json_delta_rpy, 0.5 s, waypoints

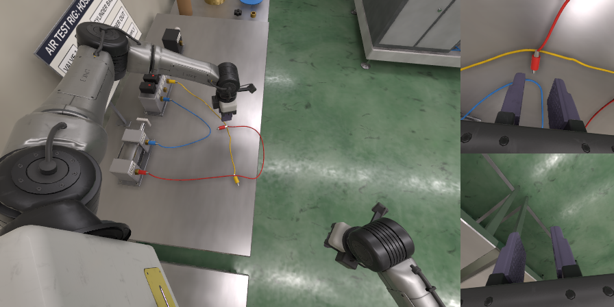R 440 -63 177, 5 2 -100, 43 -90 0, 34. L 438 482 99, -5 2 -100, -30 -96 0, 31. Base. Head 58 64. Camera 193 53 769, 23 37 -90, 85 -53 0

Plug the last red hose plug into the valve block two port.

{"right": {"position": {"x": -0.4, "y": 0.7, "z": -0.1}}, "left": {"position": {"x": 1.5, "y": 2.1, "z": -62.3}, "rotation": {"roll": -0.3, "pitch": -1.2, "yaw": 2.9}, "grip": 0.27}, "base": {"forward": 0.0, "left": 0.0, "turn_left": 0.1}, "head": {"pan": -0.1, "tilt": 0.0}}
